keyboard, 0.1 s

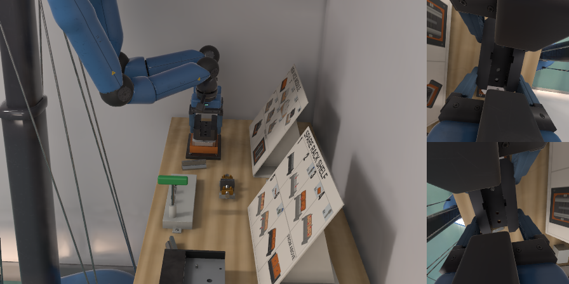R 0 731 1772, 0 98 18, 100 0 -2, 80. L 2 735 1852, -1 94 -34, -100 0 2, 80. Base. Camera 1700, 1 40 92, 100 -4 0

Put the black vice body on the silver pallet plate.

R> x10 L> x10 B -2 13 0.2
